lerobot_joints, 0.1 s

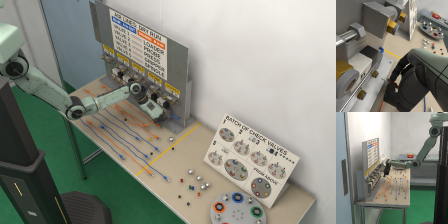R joints 45 23 72 -30 -73 81, 474 -509 59, 23 -6 -97, -46 -89 -5, 0, tips 24 41 129, 26 66 131, 8 54 76, -13 52 68. Torso joints 792. Base. Camera -844 -903 1464, 69 18 -70, 25 -97 0
{"j1.pos": 44.7, "j2.pos": 22.8, "j3.pos": 71.5, "j4.pos": -30.0, "j5.pos": -73.5, "j6.pos": 80.6, "grip.pos": 0, "thumb_x.pos": 24.2, "thumb_y.pos": 40.9, "thumb_z.pos": 128.8, "index_x.pos": 25.6, "index_y.pos": 65.7, "index_z.pos": 131.0, "middle_x.pos": 8.4, "middle_y.pos": 53.9, "middle_z.pos": 75.7, "ring_x.pos": -13.4, "ring_y.pos": 52.0, "ring_z.pos": 67.5, "t1.pos": 792.1, "forward.pos": 0.0, "left.pos": 0.0, "turn_left.pos": 0.0}

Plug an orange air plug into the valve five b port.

{"j1.pos": 44.6, "j2.pos": 22.7, "j3.pos": 71.7, "j4.pos": -30.1, "j5.pos": -73.3, "j6.pos": 80.7, "grip.pos": 0, "thumb_x.pos": 26.2, "thumb_y.pos": 56.9, "thumb_z.pos": 120.8, "index_x.pos": 28.6, "index_y.pos": 49.7, "index_z.pos": 120.0, "middle_x.pos": 8.3, "middle_y.pos": 53.8, "middle_z.pos": 75.7, "ring_x.pos": -13.4, "ring_y.pos": 51.9, "ring_z.pos": 67.6, "t1.pos": 792.1, "forward.pos": 0.0, "left.pos": 0.0, "turn_left.pos": 0.0}
